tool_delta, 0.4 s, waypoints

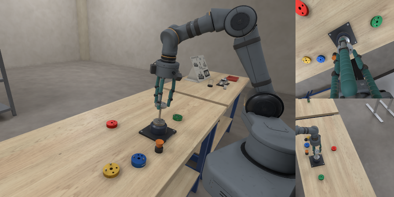R 83 299 713, -4 100 5, 37 -3 93, 56. Base. Camera 1323, 2 36 93, 100 -7 0

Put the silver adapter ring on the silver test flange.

R499499534503494500491
